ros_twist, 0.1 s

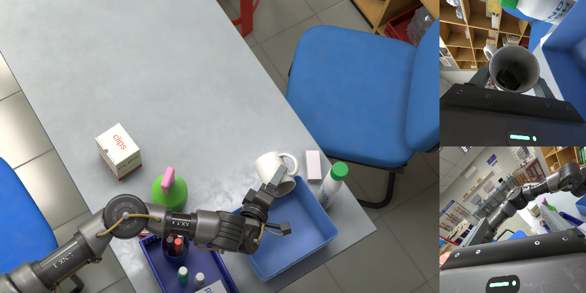R 374 30 450, 27 96 -7, 86 -28 -43, 110. L 842 249 220, 84 46 -28, -27 -10 -96, 78. Camera 315 -177 1963, 24 31 -92, 85 -52 5

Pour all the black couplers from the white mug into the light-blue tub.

right_twist: {linear: {x: 0.000, y: 0.000, z: 0.000}, angular: {x: 0.00, y: 0.00, z: 0.00}}
right_gripper: {position: 0.110}
left_twist: {linear: {x: 0.002, y: -0.033, z: -0.007}, angular: {x: 0.69, y: 0.20, z: -0.29}}
left_gripper: {position: 0.068}
